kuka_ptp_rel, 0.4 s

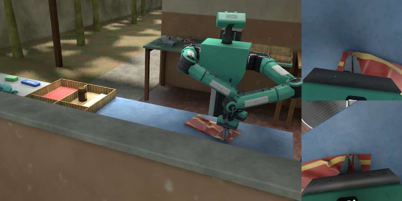R joints 96 -11 -114 88 98 -68 111, 445 172 14, -1 -4 -100, 26 96 -4, 13. L joints 87 33 -103 96 86 -76 -124, 597 145 21, 0 1 -100, -14 -99 -1, 2. Torso joints 564. Base. Camera 2111 305 903, -84 -35 -41, -40 92 2

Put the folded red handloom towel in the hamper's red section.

R: PTP_REL {A1 -0.24, A2 -0.23, A3 0.23, A4 -0.40, A5 -0.51, A6 0.59, A7 0.17}
R: GRIP(23.8)
L: GRIP(3.1)
